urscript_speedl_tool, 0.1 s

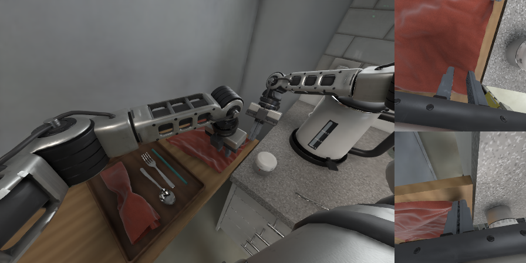R 213 416 387, -31 87 -39, 78 0 -62, 2. L 89 391 302, 13 98 13, 71 0 -70, 24. Base. Head -22 45. Camera 441, 0 71 71, 100 0 0

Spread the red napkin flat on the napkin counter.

speedl(in_tool([0.000, 0.000, 0.000, 0.00, 0.00, 0.00]), a=5) # right
rq_move(255) # right
speedl(in_tool([0.001, 0.007, 0.014, 0.00, 0.00, 0.00]), a=5) # left
rq_move(200) # left
set_base([0.000, 0.000, 0.00])
set_head([0.00, 0.00])
